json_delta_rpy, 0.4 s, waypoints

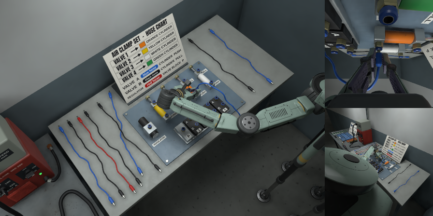R 682 306 943, -1 -79 -61, 100 0 -1, 13. Base. Camera 161 948 2236, 38 -31 -87, -69 -72 -5

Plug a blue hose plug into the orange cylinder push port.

{"arm": {"position": {"x": 0.0, "y": 0.0, "z": -11.1}, "rotation": {"roll": 0.2, "pitch": 0.2, "yaw": 0.0}, "grip": 0.00}, "base": {"forward": -0.1, "left": 0.1, "turn_left": 0.0}}
